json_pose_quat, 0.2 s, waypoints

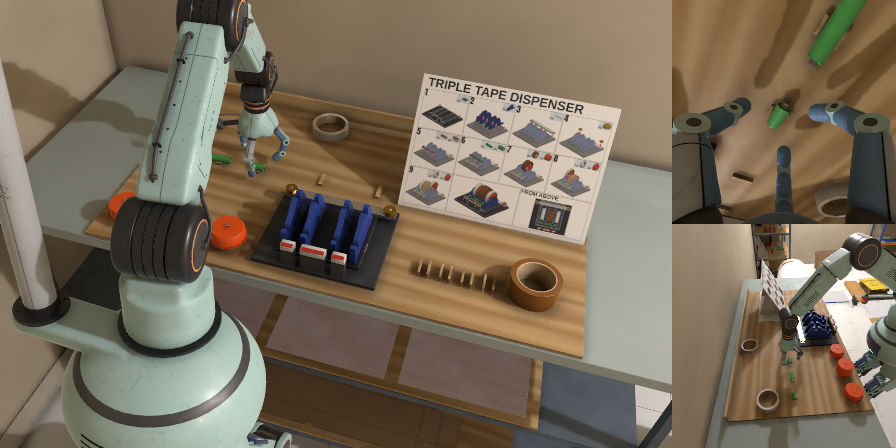R 539 98 36, 0 0 -100, 100 4 0, 69, tips 0 -50 147, 34 19 141, -33 19 141. Base. Camera -612 -445 1035, 69 21 -69, 32 -95 3
{"arm": {"position": [0.539, 0.098, 0.036], "rotation": [0.001, -0.694, -0.720, 0.001], "gripper": 0.069, "thumb": [0.000, -0.050, 0.147], "index": [0.034, 0.019, 0.141], "middle": [-0.033, 0.019, 0.141]}, "base": [0.000, 0.000, 0.000]}

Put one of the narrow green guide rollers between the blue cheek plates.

{"arm": {"position": [0.539, 0.098, 0.028], "gripper": 0.056, "thumb": [0.000, -0.038, 0.140], "index": [0.030, 0.017, 0.135], "middle": [-0.030, 0.017, 0.135]}}
